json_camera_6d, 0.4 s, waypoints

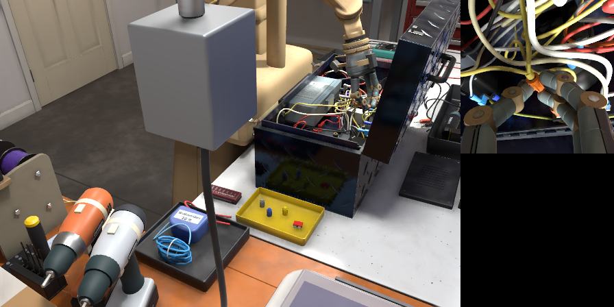R 329 -118 1069, 26 94 22, 79 -34 51, 3, tips 0 -10 122, 10 8 124, -10 6 123. Camera 647, -5 -84 -54
{"arm": {"position": [0.329, -0.118, 1.069], "rotation": [-0.552, -0.039, 0.833, 0.791, -0.339, 0.509], "gripper": 0.003, "thumb": [0.000, -0.010, 0.122], "index": [0.010, 0.008, 0.124], "middle": [-0.010, 0.006, 0.123]}}

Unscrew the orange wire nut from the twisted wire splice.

{"arm": {"position": [0.329, -0.116, 1.068], "rotation": [-0.511, -0.169, 0.843, 0.759, -0.549, 0.350], "gripper": 0.001, "thumb": [0.000, -0.005, 0.120], "index": [0.010, 0.004, 0.121], "middle": [-0.010, 0.005, 0.122]}}
